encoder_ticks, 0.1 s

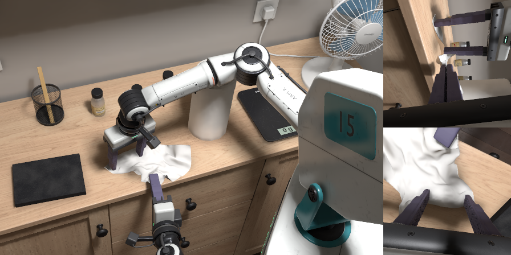R joints 102 29 -113 79 -85 74 -102, 578 -203 855, 13 -8 -99, 51 86 0, 76. L joints 47 23 -84 106 -19 -28 -19, 471 -160 873, 56 -81 -17, 10 -14 98, 2. Torso joints 306. Camera 176 516 1962, 19 -62 -76, -92 -39 9
3207,2383,763,2943,1081,2885,890,76,2585,2307,1090,3256,1827,1732,1833,2,306

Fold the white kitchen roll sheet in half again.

3206,2384,763,2944,1080,2882,890,76,2582,2329,1091,3272,1827,1737,1833,0,306
